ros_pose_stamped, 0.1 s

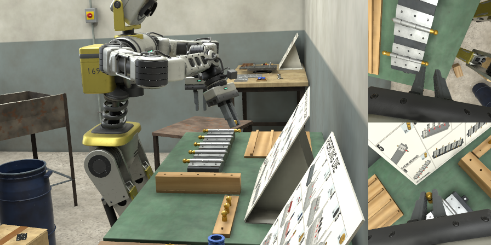R 423 -242 160, 40 -21 -89, -50 -87 -1, 13. L 270 130 138, 0 0 -100, -100 -2 0, 19. Base. Camera 541 -1776 511, -17 96 -22, 99 16 -5
right_pose: {position: {x: 0.4232, y: -0.2417, z: 0.1601}, orientation: {x: 0.940, y: -0.251, z: 0.225, w: 0.054}}
right_gripper: {position: 0.0128}
left_pose: {position: {x: 0.2700, y: 0.1299, z: 0.1381}, orientation: {x: -0.715, y: 0.700, z: -0.001, w: 0.002}}
left_gripper: {position: 0.0190}
base: {forward: 0.0000, left: 0.0000, turn_left: 0.000}

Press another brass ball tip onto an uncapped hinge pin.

right_pose: {position: {x: 0.4236, y: -0.2109, z: 0.1607}, orientation: {x: 0.955, y: -0.245, z: 0.159, w: 0.045}}
right_gripper: {position: 0.0000}
left_pose: {position: {x: 0.2660, y: 0.1157, z: 0.1351}, orientation: {x: -0.708, y: 0.706, z: -0.001, w: -0.002}}
left_gripper: {position: 0.0140}
base: {forward: -0.0002, left: 0.0000, turn_left: 0.000}
